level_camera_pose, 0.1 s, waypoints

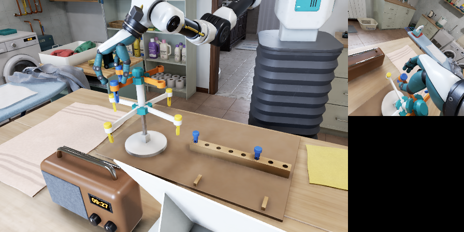R -180 262 691, -3 98 -18, -100 -3 0, 38, tips 15 20 124, 24 73 126, 6 73 125, -10 41 63, -21 39 57. Base. Camera 553, -2 49 87, 100 4 0
R455566423497598482400497500038t500500500i500500500m500500500r500500500l500500500 B500500500

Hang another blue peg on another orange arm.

R455566423497598481400497500037r500500503l500500502
